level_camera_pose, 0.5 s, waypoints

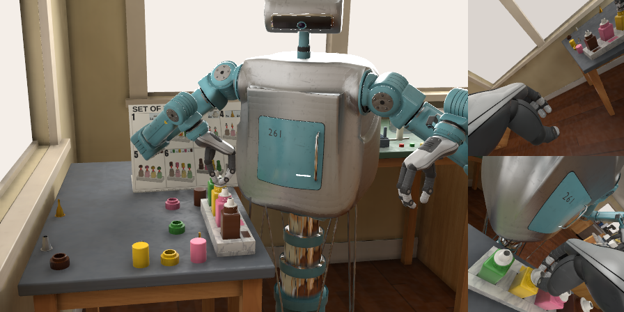R -34 450 1403, -1 100 0, 100 1 0, 6, tips 15 34 124, 22 59 125, 5 50 125. L 392 390 1088, 0 100 0, 87 0 50, 31, tips 15 -24 124, 21 -70 125, 4 -70 125. Base. Camera 588, 0 26 96, 100 -1 0
R492612601499600500600501500006t500500500i500500500m500500500 L598598522500600500587500550031t500500500i500500500m500500500 B500500500

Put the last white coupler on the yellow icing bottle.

R492614601499600500600501500000t503512496i498490496m500499499 Lt500499500i500499500
